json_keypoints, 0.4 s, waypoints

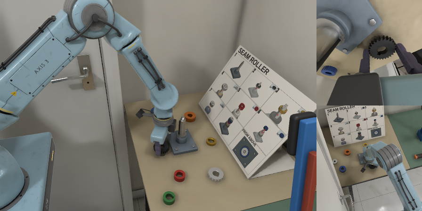R 559 124 31, 0 0 -100, -51 -86 -1, 55. Base. Camera 384 -504 668, 20 78 -60, 97 -24 0
{"arm": {"points": [558.8, 123.3, 151.2, 578.4, 156.0, 31.4, 540.1, 91.6, 31.0]}, "base": [0.0, 0.0, 0.000]}

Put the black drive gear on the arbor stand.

{"arm": {"points": [559.7, 122.1, 183.5, 573.3, 151.4, 63.4, 545.0, 92.7, 63.6]}, "base": [0.0, -0.1, 0.000]}
